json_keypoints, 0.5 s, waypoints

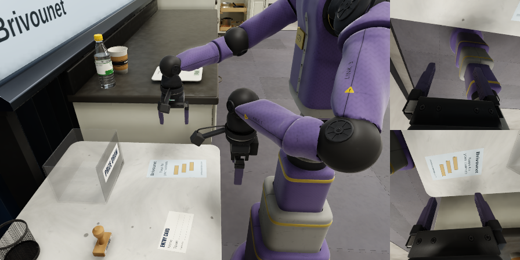R 419 -59 948, 0 -1 -100, 100 5 0, 68. L 235 172 957, 0 0 -100, 0 -100 0, 68. Camera 298 674 1401, 6 -83 -55, -100 -7 -1
{"right": {"points": [419.2, -58.3, 1068.3, 375.5, -61.3, 948.2, 463.4, -56.8, 948.4]}, "left": {"points": [235.5, 172.5, 1077.4, 235.2, 128.5, 957.5, 235.2, 216.5, 957.4]}}

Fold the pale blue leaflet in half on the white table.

{"right": {"points": [420.1, -58.6, 977.2, 375.4, -60.9, 857.5, 463.3, -56.5, 856.9]}, "left": {"points": [234.0, 172.0, 985.5, 233.8, 128.1, 865.4, 233.8, 216.1, 865.5]}}
